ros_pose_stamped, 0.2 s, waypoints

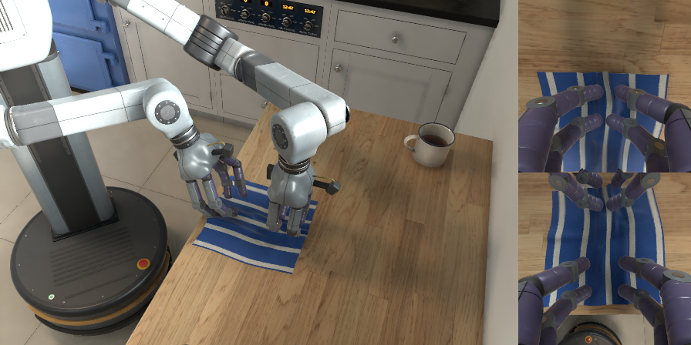R 586 386 956, 33 33 -88, 71 -70 0, 38, tips 22 -28 176, 22 29 176, -22 29 176, -22 -29 176. L 687 486 950, 0 0 -100, 72 -70 0, 14, tips 22 22 173, 22 -12 171, -22 -12 171, -22 12 171. Camera 1226 173 1757, -63 28 -73, 41 91 0
right_pose: {position: {x: 0.5860, y: 0.3858, z: 0.9563}, orientation: {x: -0.895, y: -0.376, z: -0.222, w: 0.093}}
right_gripper: {position: 0.0377}
right_thumb: {thumb_x: 0.0221, thumb_y: -0.0283, thumb_z: 0.1759}
right_index: {index_x: 0.0221, index_y: 0.0286, index_z: 0.1760}
right_middle: {middle_x: -0.0221, middle_y: 0.0285, middle_z: 0.1761}
right_ring: {ring_x: -0.0221, ring_y: -0.0287, ring_z: 0.1763}
left_pose: {position: {x: 0.6874, y: 0.4861, z: 0.9496}, orientation: {x: 0.921, y: 0.389, z: 0.000, w: 0.000}}
left_gripper: {position: 0.0139}
left_thumb: {thumb_x: 0.0223, thumb_y: 0.0215, thumb_z: 0.1730}
left_index: {index_x: 0.0221, index_y: -0.0115, index_z: 0.1713}
left_middle: {middle_x: -0.0221, middle_y: -0.0115, middle_z: 0.1713}
left_ring: {ring_x: -0.0221, ring_y: 0.0119, ring_z: 0.1714}

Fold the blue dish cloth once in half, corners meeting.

right_pose: {position: {x: 0.5853, y: 0.3864, z: 0.9520}, orientation: {x: -0.891, y: -0.384, z: -0.223, w: 0.094}}
right_thumb: {thumb_x: 0.0221, thumb_y: -0.0283, thumb_z: 0.1766}
right_index: {index_x: 0.0221, index_y: 0.0290, index_z: 0.1761}
right_middle: {middle_x: -0.0221, middle_y: 0.0289, middle_z: 0.1762}
right_ring: {ring_x: -0.0221, ring_y: -0.0291, ring_z: 0.1764}
left_pose: {position: {x: 0.6872, y: 0.4853, z: 0.9442}, orientation: {x: 0.921, y: 0.389, z: 0.001, w: -0.001}}
left_gripper: {position: 0.0216}
left_thumb: {thumb_x: 0.0223, thumb_y: 0.0256, thumb_z: 0.1760}
left_index: {index_x: 0.0221, index_y: -0.0255, index_z: 0.1763}
left_middle: {middle_x: -0.0221, middle_y: -0.0255, middle_z: 0.1762}
left_ring: {ring_x: -0.0221, ring_y: 0.0259, ring_z: 0.1764}
